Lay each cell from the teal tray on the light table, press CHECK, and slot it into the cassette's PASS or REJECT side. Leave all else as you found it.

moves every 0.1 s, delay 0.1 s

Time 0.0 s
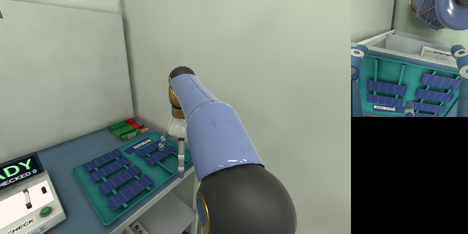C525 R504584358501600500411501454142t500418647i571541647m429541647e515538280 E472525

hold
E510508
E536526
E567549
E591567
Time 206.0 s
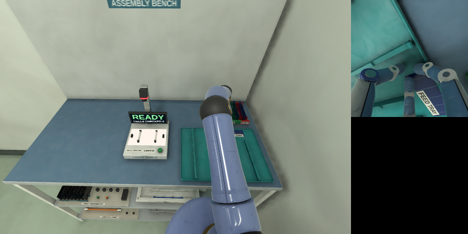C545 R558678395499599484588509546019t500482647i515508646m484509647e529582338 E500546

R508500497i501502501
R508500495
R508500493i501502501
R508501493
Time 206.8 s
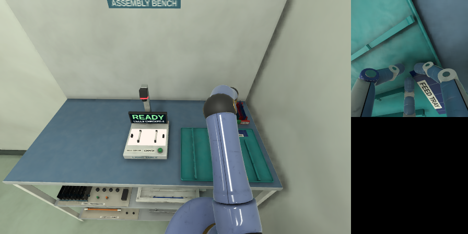C545 R564678391499599484588509546020t500482647i516509647m484509647e531579337 E500546

hold
R501501499
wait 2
R500502499t500505500i495498500m504498500
R500502498
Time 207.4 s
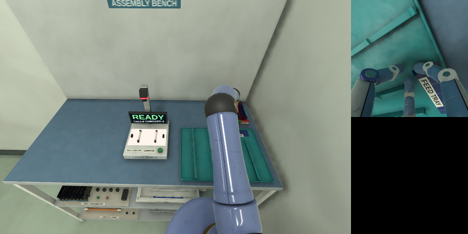C545 R565678390499599484588509546020t500482647i516509647m484509647e532578337 E500546

R500502497t500505500i495498500m505498500
R500501497t500502499i498499499m503499499
R504501498t500505498i494497497m507496497
R508500498t500505497i493496496m507496496
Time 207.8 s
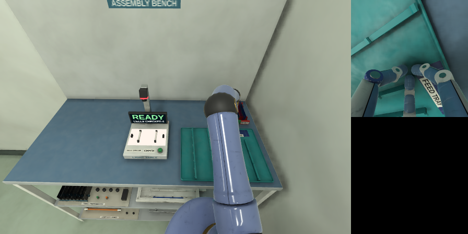C545 R566678389499599484588509546009t500488646i511506646m489507647e532578336 E500546

R511500498t500504498i494497497
R511499498
R510499498t500497502i503502502m497501502
R509500498t500500501i499500500m501499500
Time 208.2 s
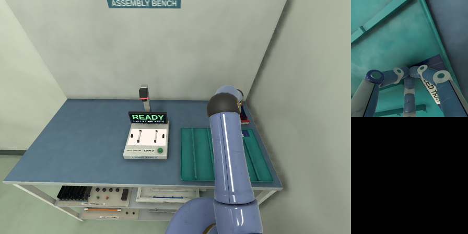C545 R570678388499599483588509546000t500491644i507504644m493504644e534578337 E500546

R505500499t500502499i497498498m504498498
Rt500499501i502501502m498501502
Rt500501500i499500500m501500500
Rt500503499i496498498m504498498
R499500500t500499501i501501501m498501501
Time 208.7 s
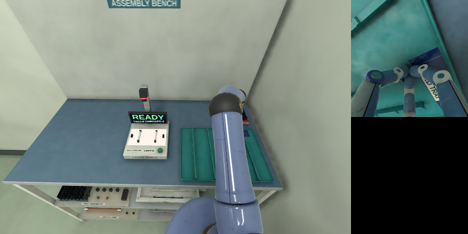C545 R572678387499599483588509546002t500491646i508504645m493504645e535578337 E500546

R493498501
R487497502
R483498503
R484500503
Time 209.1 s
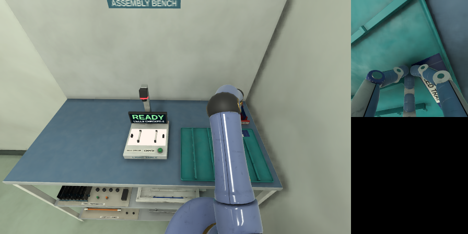C545 R568678388499599483588509546005t500489647i509505646m491505646e534577336 E500546

R490501501
hold
hold
hold
R500500500
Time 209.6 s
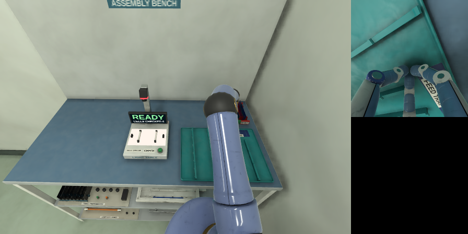C545 R565678388499599483588509546005t500489647i509505646m491505647e531577336 E500546

R500501501
R500502501
R500502500
R500500500
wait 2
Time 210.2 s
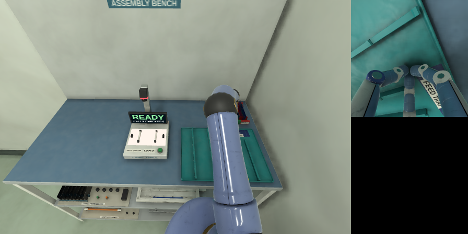C545 R565678389499599483588509546005t500489647i509505646m491505647e531578336 E500546

hold
Ri501501501
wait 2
R502500499i502501501
R506500498
R508501498
R509501498
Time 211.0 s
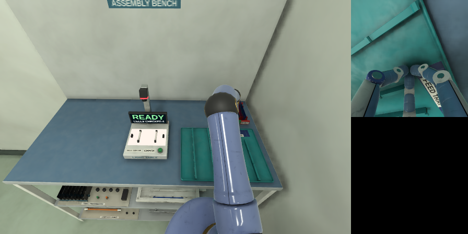C545 R566678388499599484588509546005t500489647i510505647m491505647e532577336 E500546

R509500498
R510500498
R509501498i501503501
R508501499
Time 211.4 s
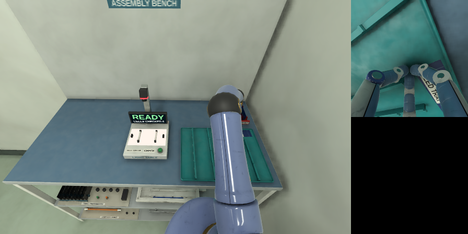C545 R570678387499599484588509546005t500489647i510504646m491505646e534578336 E500546

R506501499
Ri501503501
hold
hold
R501495499501500500500t500496500i505505501m496502500
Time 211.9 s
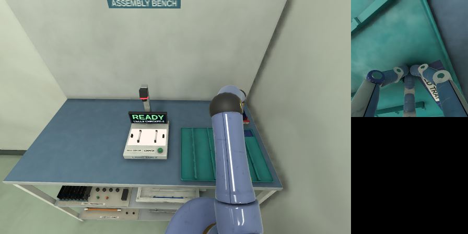C545 R572678387499599484588509546005t500489647i509505646m491505646e535578337 E500546

R502491499502500500500t500490500i511509501m492505500
R503492498504500500500t500486500i513508500m486508500
R505495498506500499500t500484500i514507500m483510500
R505497498506500499500t500483500i514507500m484509500
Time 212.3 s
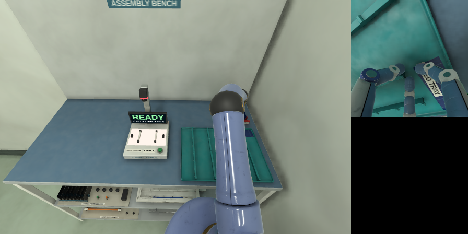C545 R573676387499599487588507547024t500480647i518512647m484510646e535575335 E500546

R505499498506500500500t500483500i515508500m484509500
R504502498505501500500t500482500i515508500m485509501
R504504499503500500500t500483499i516509499m484509500
Rt500486500i513507500m487507500
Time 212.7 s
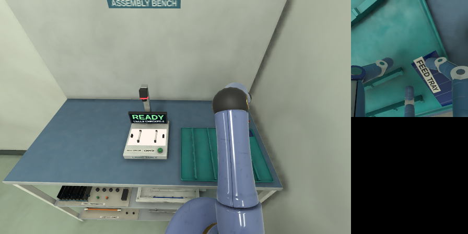C545 R575676386499600495588503547067t500458647i535521647m464521647e536570332 E500546

hold
Ri504502500
hold
hold
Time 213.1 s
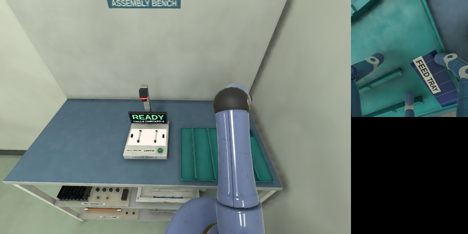C545 R575676386499600496588502547095t500444647i548528647m452528647e536570332 E500546

R500502500
R500504500
R500504500
R500502500
R500502500
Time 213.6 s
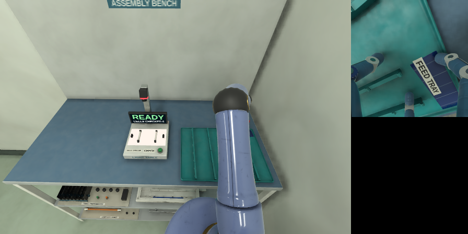C545 R575678386499600496588502547095t500444647i548528647m452528647e536571333 E500546

hold
R500500500
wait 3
Ri501500500
hold
hold
R500500501
hold
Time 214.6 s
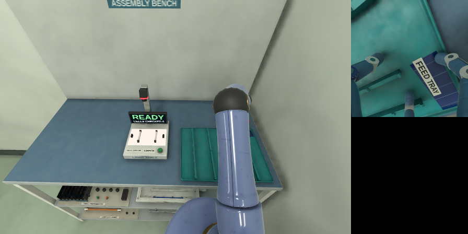C545 R575678386499600496588502547096t500444647i548528647m452528647e536571333 E500546

R500500501
hold
R500501499i500501500
R500501495
